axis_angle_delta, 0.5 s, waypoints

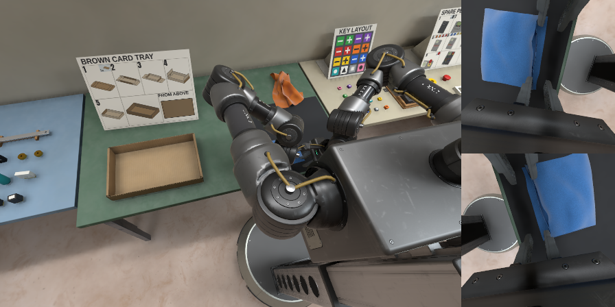R 310 -37 808, 18 22 -96, 98 -1 18, 24. L 310 77 809, 17 -23 -96, -98 1 -18, 24. Base. Camera -11 393 1606, 46 -15 -88, -22 -97 4

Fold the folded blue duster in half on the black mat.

right position: -1.1 -0.9 3.5; rotation: 0.00 1.00 0.00 6.4; gripper: 2.9
left position: -1.2 0.9 3.5; rotation: 0.00 1.00 0.01 6.4; gripper: 2.7
base: 0.0 0.0 0.0
